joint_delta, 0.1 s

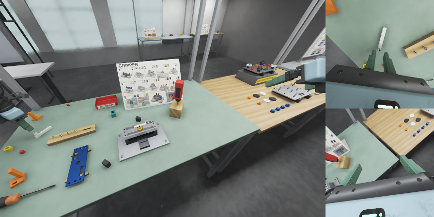R joints 134 79 -81 119 -107 81 -133, 517 -423 315, 71 -10 -70, -15 -99 0, 110. L joints 109 55 -80 31 84 -90 -45, 539 664 72, 0 0 -100, -35 -94 0, 22. Torso joints 421. Base. Head 0 40. Camera 191 0 488, 76 0 -64, 0 -100 0

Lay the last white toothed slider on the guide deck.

L494499501499501505500500 B500500500 E501500
